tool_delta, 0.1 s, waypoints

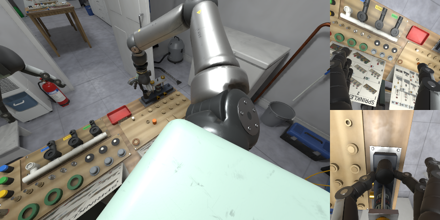R -126 541 573, 0 100 0, -71 0 70, 29, tips 0 -25 144, 23 81 144, 0 22 146, -23 78 145. L -387 259 250, 0 100 0, 54 0 84, 126, tips 0 76 145, 23 -74 147, 0 -74 147, -23 -74 147. Camera 622, 0 79 62, 100 0 0

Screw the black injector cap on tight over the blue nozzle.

R499502500500500529486t500521492i500497501m500470486r500500500 L500500501500500500500
